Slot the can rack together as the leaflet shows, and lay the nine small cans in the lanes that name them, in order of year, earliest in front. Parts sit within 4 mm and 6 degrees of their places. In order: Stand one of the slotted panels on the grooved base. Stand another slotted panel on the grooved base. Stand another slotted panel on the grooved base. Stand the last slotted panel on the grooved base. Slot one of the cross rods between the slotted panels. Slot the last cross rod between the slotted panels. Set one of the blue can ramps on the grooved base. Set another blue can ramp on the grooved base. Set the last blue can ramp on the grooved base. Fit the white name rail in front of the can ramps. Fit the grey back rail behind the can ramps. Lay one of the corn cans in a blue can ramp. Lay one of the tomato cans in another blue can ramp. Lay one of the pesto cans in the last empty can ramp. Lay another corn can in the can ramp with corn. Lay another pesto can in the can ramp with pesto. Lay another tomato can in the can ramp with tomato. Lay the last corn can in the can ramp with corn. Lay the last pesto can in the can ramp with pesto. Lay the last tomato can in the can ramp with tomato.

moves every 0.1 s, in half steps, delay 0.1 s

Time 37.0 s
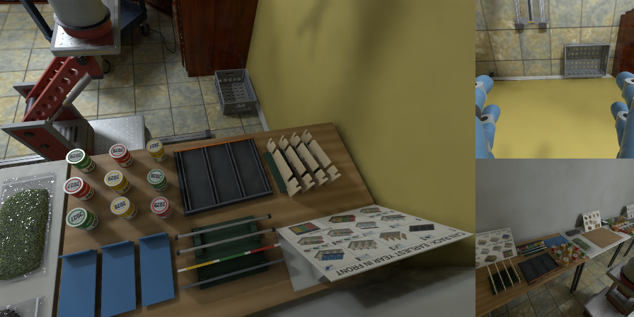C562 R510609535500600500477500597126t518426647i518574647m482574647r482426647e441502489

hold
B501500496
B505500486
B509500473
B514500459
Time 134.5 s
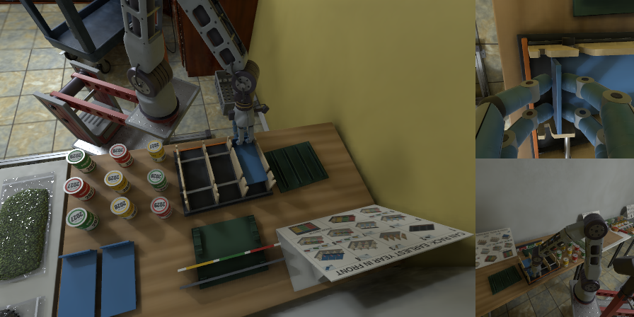C562 R526667362509597478526477406006t518490645i518512646m482511646r482491645e452548410

R443446440505500503500t500495501m500504501
R434462430505502503500t500497501i500502501
R430478423505502503500
R427488421505502503500r500499500
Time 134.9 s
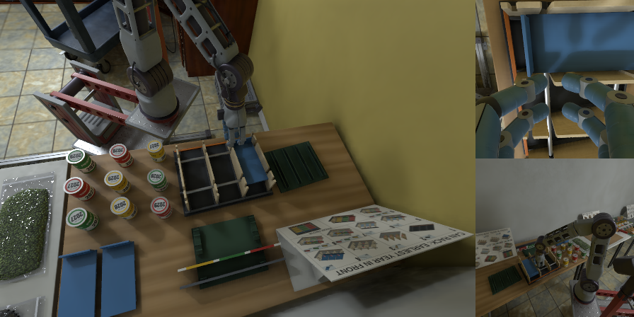C562 R514656349507598482526481405015t518485646i518516646m482516646r482485646e445548411

R427496419505502503500
R427498419505500503500
R429498421503500503500
R430498423503502503500
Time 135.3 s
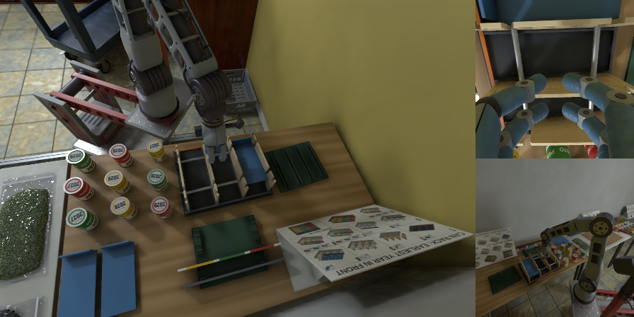C562 R498655332506599487526485404016t518484646i518516647m482516646r482485646e445548406

R429500421503502503500
R428502419505500503500
R428502419505500503500
R429502421503502503500
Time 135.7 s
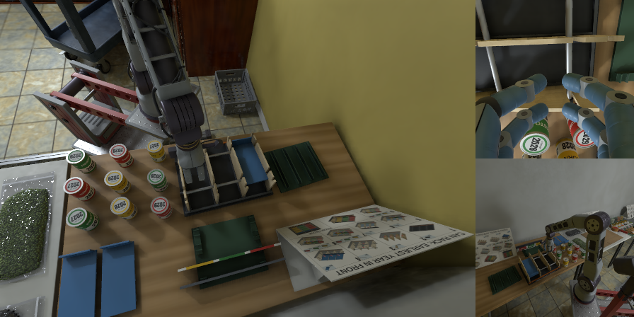C562 R482655314505599490525489404016t518484646i518516647m482516646r482485646e446550396

R427500421503502503500
R427500421505502503500
R427500419505500503500
R427502419503500503500
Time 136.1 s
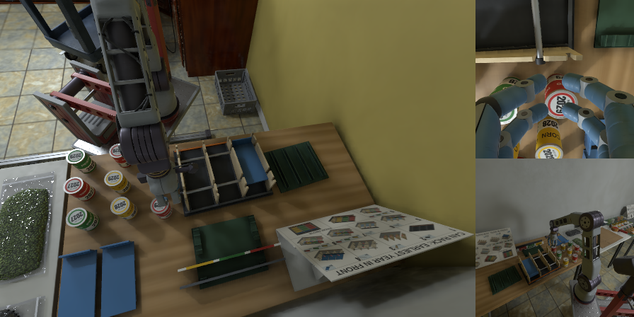C562 R467655297504600494524493403016t518484646i518516647m482516646r482484646e445553383

R427504419503502503500
R427506419506502505500
R428510419
R432512422503500503500
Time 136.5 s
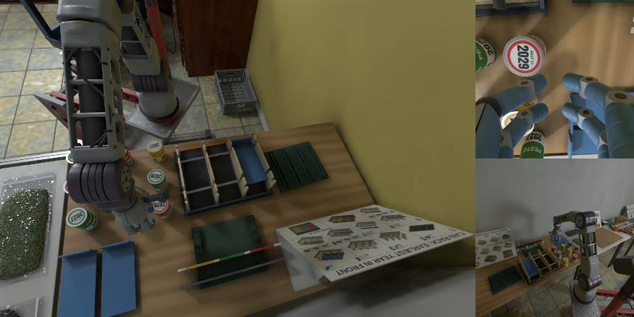C562 R451656279501600498524498403016t518484646i518516647m482516646r482484646e441560367

R441512434503500503500
R454510449502502501500
R473504472
R491502490500500500500
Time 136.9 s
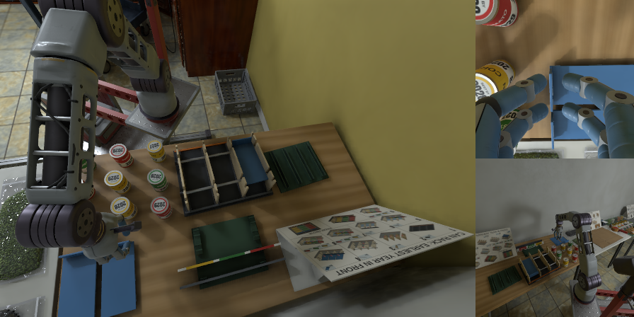C562 R439658267501600500523500403016t518484646i518516647m482516646r482485646e438566356

hold
hold
R486518502
R470540505
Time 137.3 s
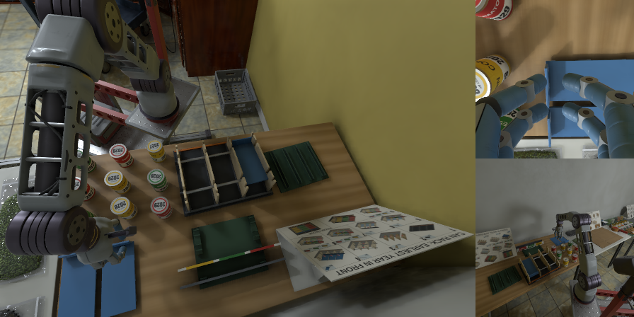C562 R439658266500600500524500403016t518484646i518516647m482516646r482485646e438567356

R464556506
R469562507
R481562506
R490558503
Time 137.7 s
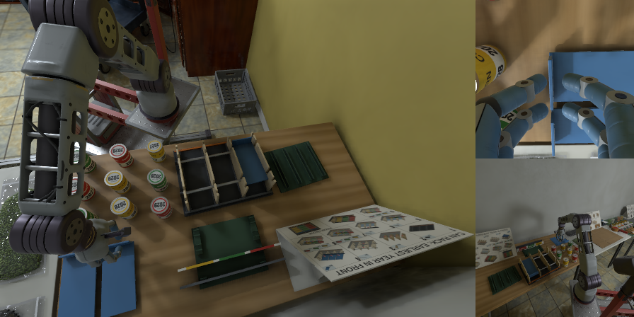C562 R432669267501600500523500403016t518484646i518516647m482516646r482484646e435568353

R498554501
R501548502
R502528501
R500508500
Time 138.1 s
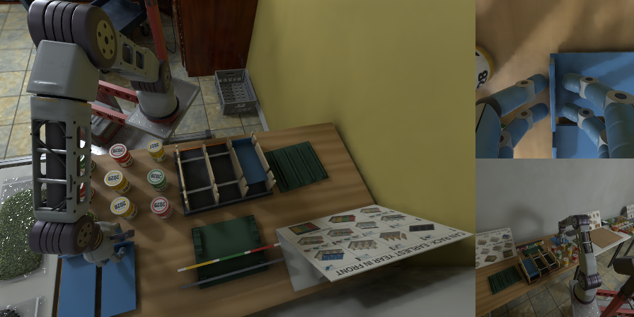C562 R431682268500600501523500403016t518484646i518516647m482516646r482484646e435572349

R500500500
Rt500501500i500498500m500499500r500501500
Rt500505500i500495500m500496500r500504500
hold
Rt500505500i500495500m500496500r500504500
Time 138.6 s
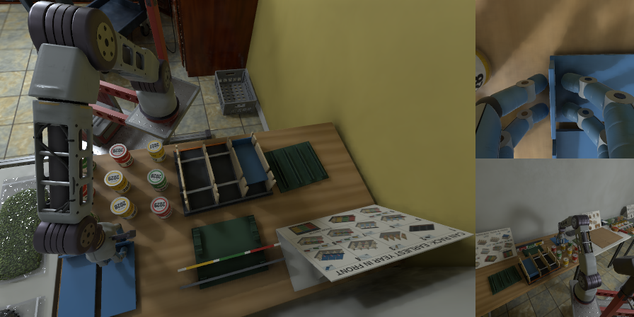C562 R431682268500600500523500403010t518487646i518513647m482514646r482486646e435572349

Rt500505500i500495500m500495500r500504500
Rt500505500i500495500r500504500
Rt500501500i500495500m500495500r500504500
Rt500499499i500500499m500499500r500505500
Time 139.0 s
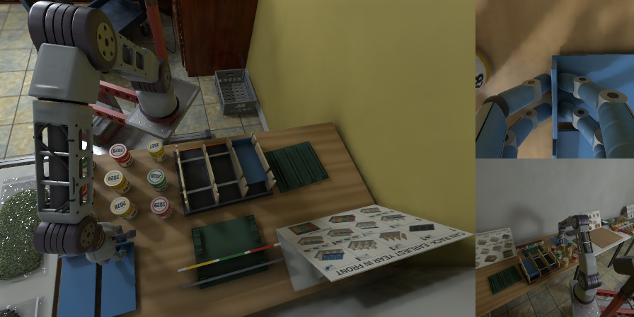C562 R431682268500600500523500403002t518491647i518509647m482509647r482490647e435572349

Rt500507497i500490496m500492497r500508497
Rt500518491i500476487m500478488r500522488
Rt500527485i500464476m500465477r500534477
Rt500527483i500462473m500463474r500535474
Ri500463474m500464475r500535476
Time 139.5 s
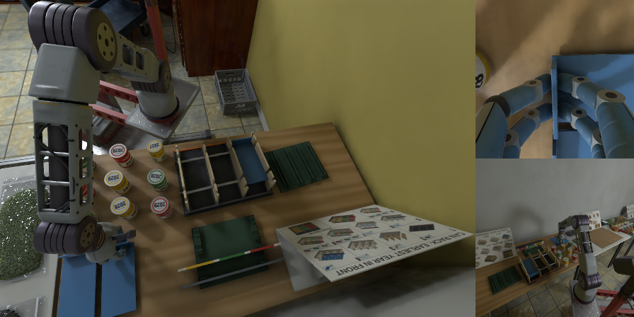C562 R431682268500600500523500403000t518493646i518508646m482508646r482493646e435572349

Rt500526484r500534476
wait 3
R498500501
hold
hold
R500494500
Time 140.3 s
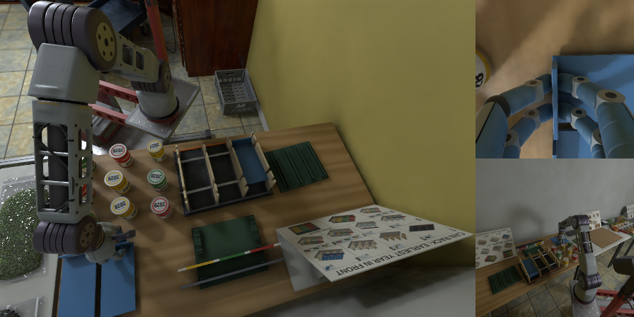C562 R431682268501600500524500403000t518493646i518508646m482508646r482493645e435572349

R501468502
R503440503
R502428501
R499434498
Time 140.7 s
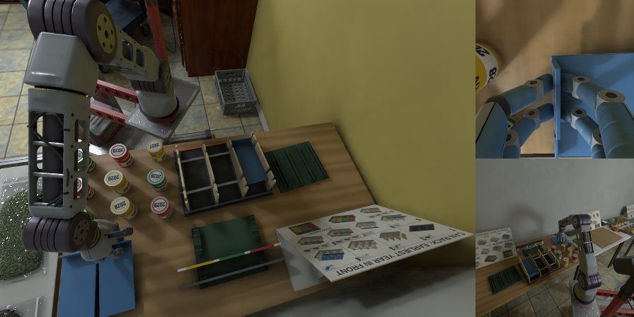C562 R432672268500600500523500403000t518494646i518508646m482508646r482493645e435568353

R499460498
hold
R500500500
hold
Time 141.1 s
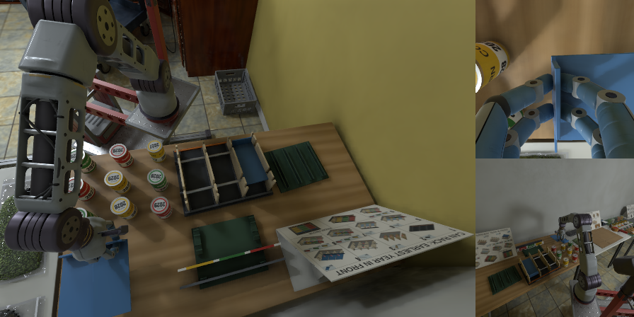C562 R431667268500600501523500403000t518494646i518508646m482508646r482493645e435567355

R503498503
R519488522497500503500
R538476543493500504500
R553466562489498505500
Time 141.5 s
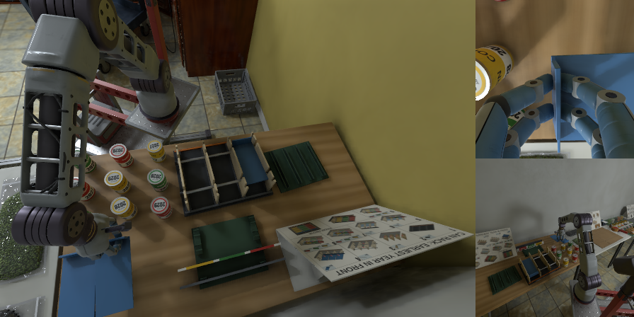C562 R434665271499600499523499403000t518494646i518508646m482508646r482493645e436566357

R560462572489498505500
R562456576489498505500
R562454576489498505500
R564454575489498505500
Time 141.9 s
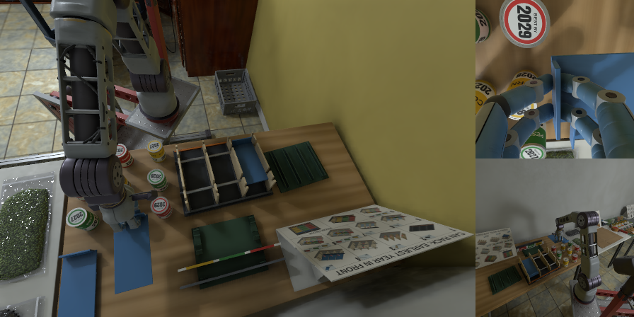C562 R448655288494599489525491404000t518494646i518508646m482508646r482493645e442554380

R565458573489498505500
R565462573489498505500
R565466575488498503500
R568476578490498503500t500525485i500462473m500464474r500533478
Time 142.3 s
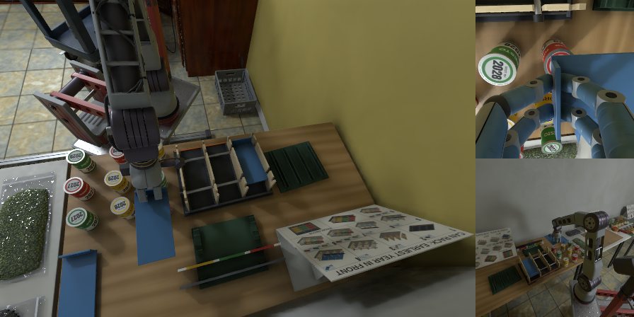C562 R462647304491598481527484405000t518494646i518508646m482508646r482493645e443549400

R570486582493498504500
R570498582
R570510582496500501500
R569520580
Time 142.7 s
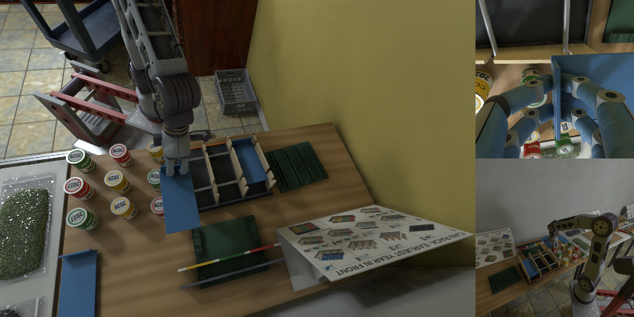C562 R477646322488596476528480406000t518494646i518508646m482508646r482493645e441547411

R569526580498500501500
R569530580
R567532580499498498500
R565530579499498498500
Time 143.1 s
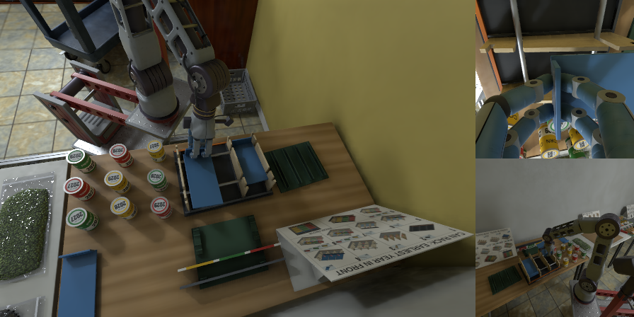C562 R492652339488596474529479407000t518494646i518508646m482508646r482493645e441547414

R565526575498500501500
R558522562
R544516550
R524508526
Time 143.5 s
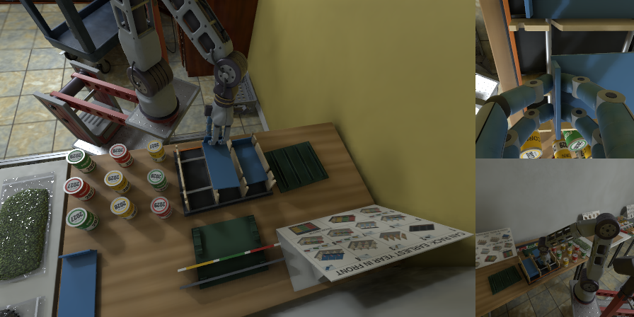C562 R504657353487595473529478407000t518494646i518508646m482508646r482493645e444547413

R509502508
hold
hold
R498514501499500496500
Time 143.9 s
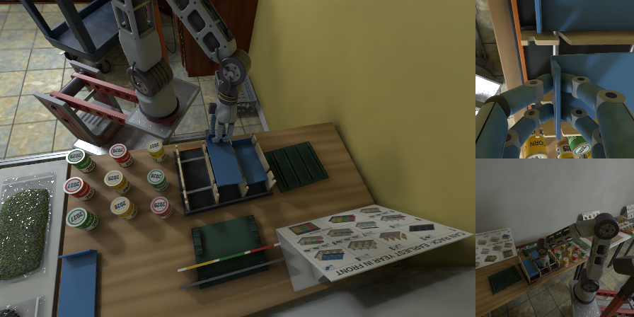C562 R505657354487596474529478407000t518494646i518508646m482508646r482493645e444547413

R497528503496498495500
R497534503
R500530500
R504520501499500498500
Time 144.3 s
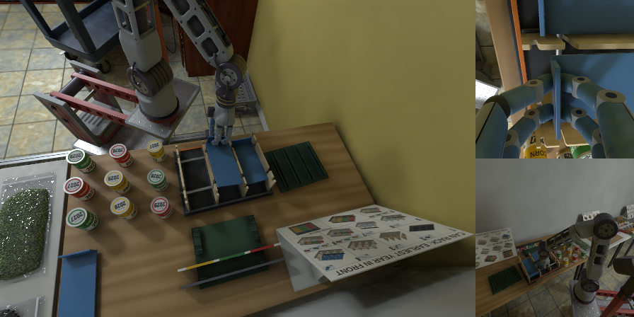C562 R504664355489596472529476407000t518494646i518508646m482508646r482493645e446548412

R509508504500500494500
R505506503502498487500
R496510501507498479500
R492510500507498475500
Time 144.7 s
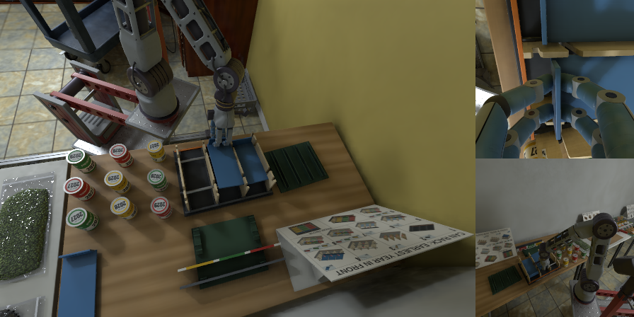C562 R505666355498597475528476407000t518494646i518508646m482508646r482493645e444548413

R493510498506498477500
R494516495502498485500
R497526497
R498528499t500524486i500462472m500463473
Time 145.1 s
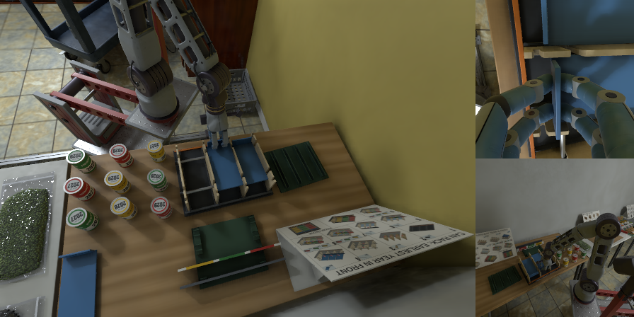C562 R505670355510597478526476407000t518494646i518508646m482508646r482493645e443547413

R496526501
R497518505
R498512507
R499508502
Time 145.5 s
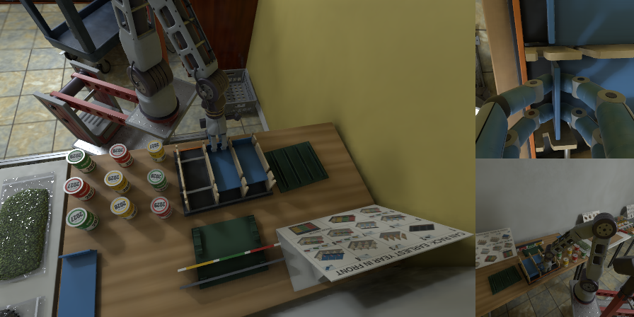C562 R504674355510597477526476407000t518494646i518508646m482508646r482493645e445548411

R499506498
hold
hold
R500502500t500519490i500470481m500471482r500526485
Rt500507497i500489495m500489495r500509496
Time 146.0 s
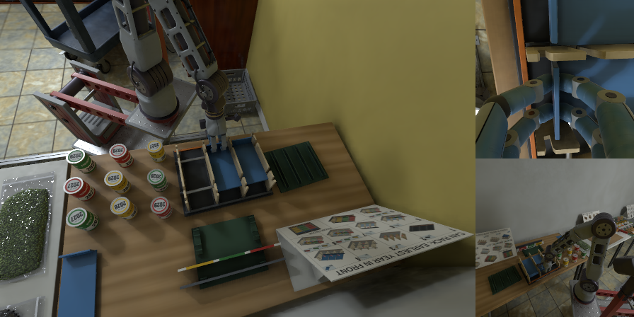C562 R504675355510597477526475407000t518493646i518508646m482508646r482493645e445548411

Rt500499500i500500501m500500501r500500501
R500500500i500501500m500501500r500499500
R500498500
R500492500t500500499i500500499m500500499r500500499
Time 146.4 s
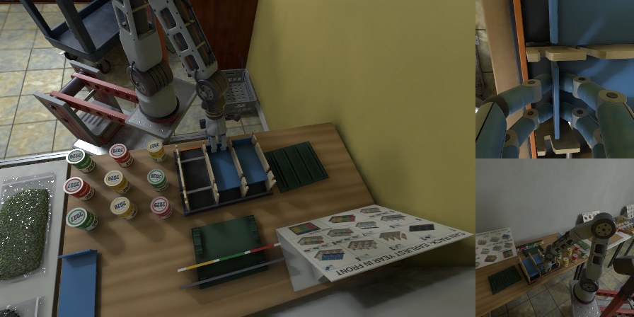C562 R504675355510597477526475407003t518491646i518510647m482510647r482491646e445548411

R499466504t500498499i500502499m500502499r500498499
R493440506t500499499i500501499m500500499r500500499
R477428486502500501500t500496500i500504499m500504499r500496500
R459430458505500503500t500495501i500505500m500505500r500495501
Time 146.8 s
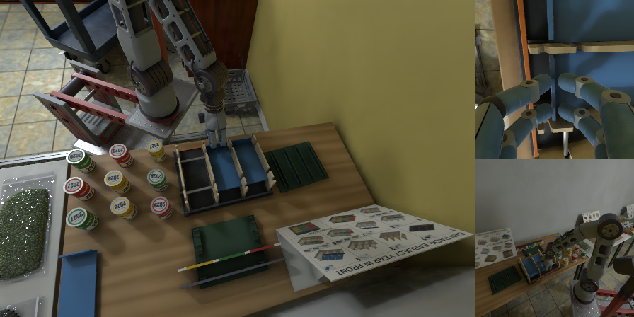C562 R502664355510597478526476407007t518489646i518512646m482511646r482490645e437547417

R443442440507502502500t500495501r500495501
R432456430505502503500m500503501
R428474423505502503500r500498501
R427488419505500503500
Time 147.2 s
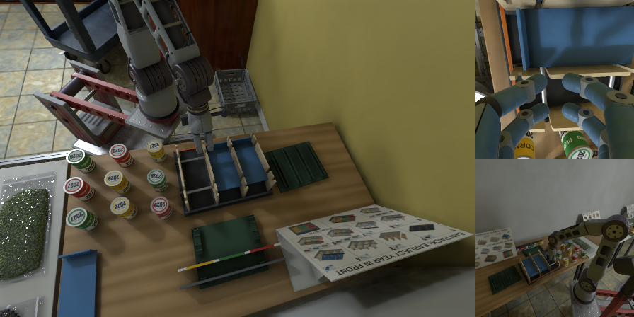C562 R488654340508598482526481405016t518484646i518516646m482516646r482485646e436547420

R428496417506500505500
R426500417504502505500
R426502417503502503500
R424502418505502503500
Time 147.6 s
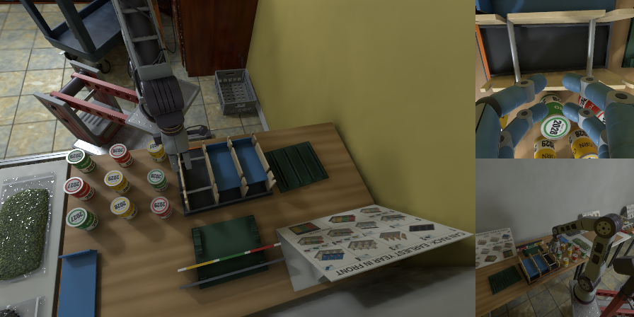C562 R472654323507599486526485405016t518484647i518516646m482516646r482484647e440547410

R425502420506502505500
R427502421504502505500
R430500423503500503500
R428500423505500503500
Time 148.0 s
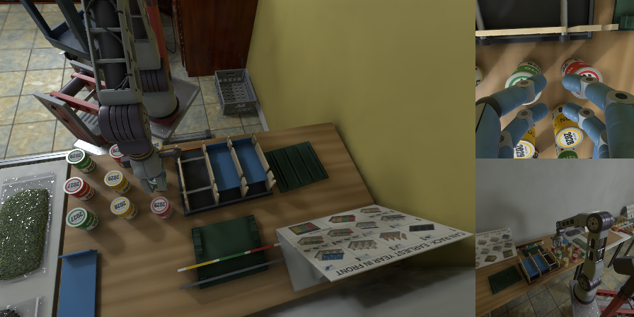C562 R456654306505599490525489404016t518484647i518516646m482516646r482484647e441549396

R423500422505502503500
R423500420506502505500
R424500418
R424500418503502503500
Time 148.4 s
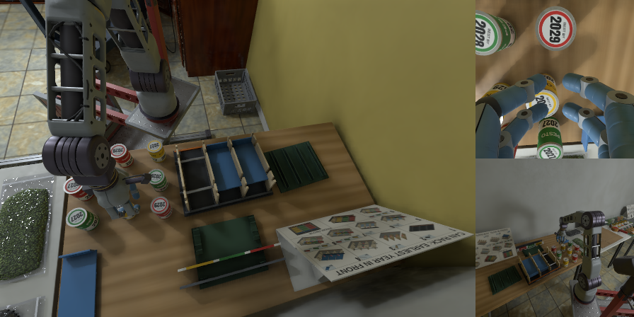C562 R440654288503600494525494403016t518484647i518516646m482516646r482484647e438554379

R425500420505502503500
R427504419505500503500
R428510419505500503500
R432514422505502503500
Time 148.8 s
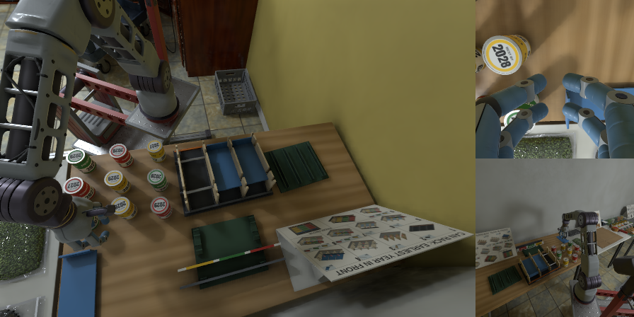C562 R424654271502600498524498403016t518484647i518516646m482516646r482484647e432563361

R439514434503502503500
R452510449
R473506470501500502500
hold
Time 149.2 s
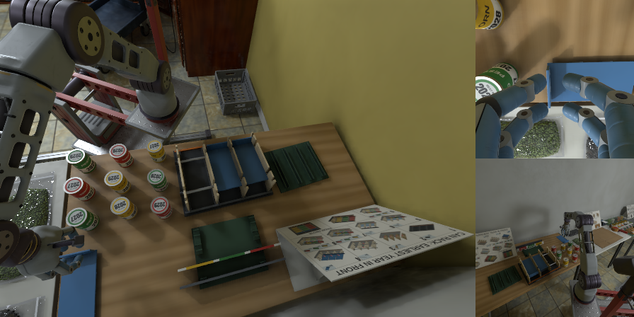C562 R414656260501600500523500403016t518484647i518516646m482516646r482484647e428570351

R500500500
hold
R498504501
R484520503
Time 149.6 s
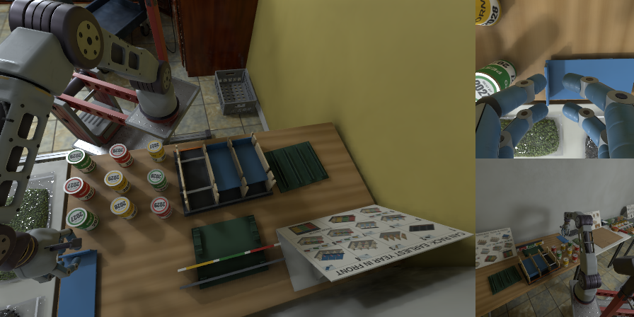C562 R413657260500600501523501403016t518484647i518516646m482516646r482484647e427572350

R471540506
R467556508
R471564506
R482566503
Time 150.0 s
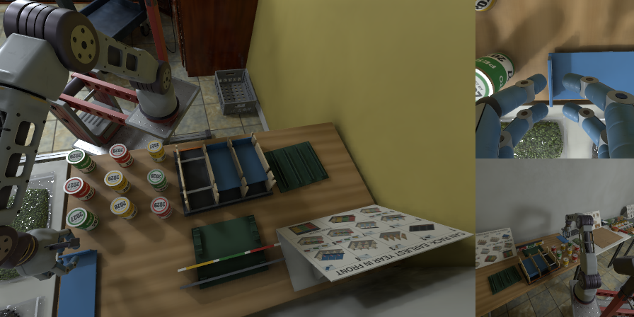C562 R408666261500600501523501403016t518484647i518516646m482516646r482484647e425573349

R492562500
R498556501
R499548502
R500526500
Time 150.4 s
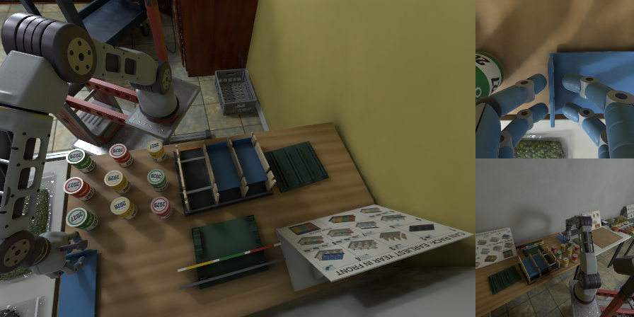C562 R406680261500600501523501403016t518484647i518516646m482516646r482484647e423577345

R500510500
hold
Rt500502500i500499500m500499500r500502500
Rt500505500i500495500m500495500r500505500
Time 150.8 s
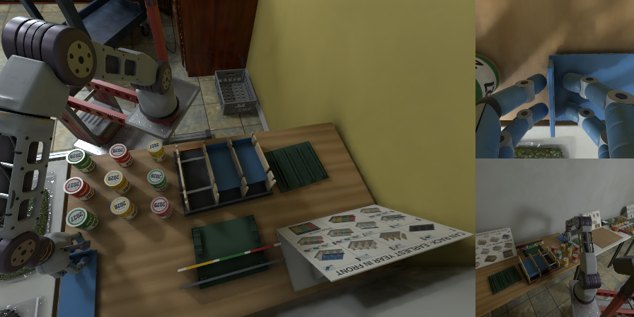C562 R406681261500600501523501403016t518485647i518516646m482516646r482485647e423577344

R500500500500502500500r500505500
Rt500505500i500495500m500495500r500506500
Rt500505500i500495500m500495500r500506500
Rt500505500i500495500m500495500r500506500
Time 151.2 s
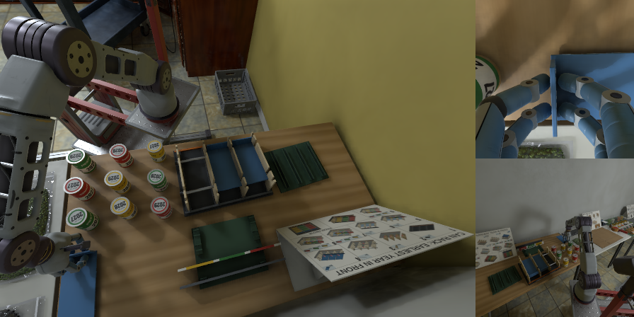C562 R406681261500600501522501403004t518491647i518511647m482511647r482491647e423577344

Rt500503500i500495500m500495500r500505500
Rt500506497i500492496m500492496r500509495
R500502500t500516491i500478487m500478487r500523486
Rt500525485i500466477m500466477r500535476
R501500502t500526484i500464475m500464475r500537474
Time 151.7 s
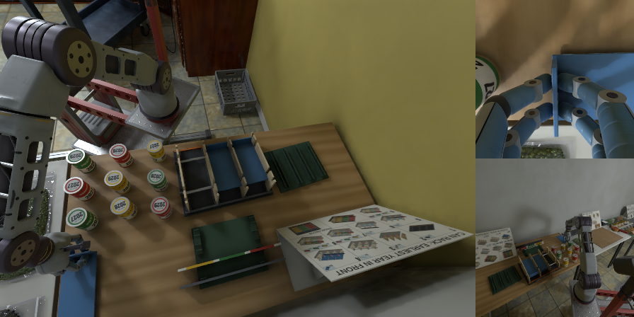C562 R406681261500600501522501403000t518493646i518509646m482509646r482493647e423577344

hold
R500500500
hold
R500494500
R498466501
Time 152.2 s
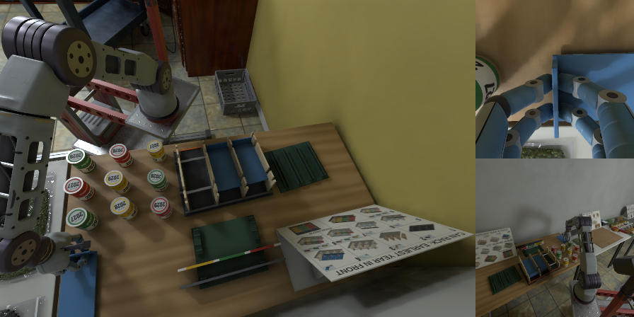C562 R406682262500600501522501403000t518494646i518508646m482508646r482494646e423577344

R496440501
R498430501
R500436500
R502462499
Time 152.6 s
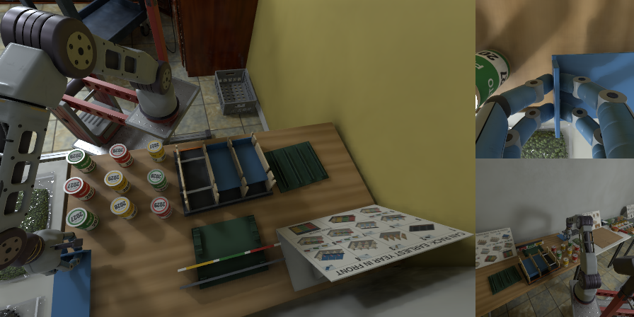C562 R406670262500600501522501403000t518494646i518508646m482508646r482494646e423573348

R500486500
hold
hold
R519484522498498501500
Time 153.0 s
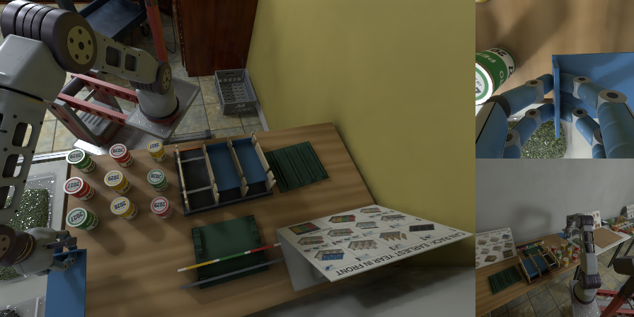C562 R406666262500600501522501403000t518494646i518508646m482508646r482494646e424573349

R539466543494498502500
R552448558493500504500
R556446565495500504500
R562446570495498504500
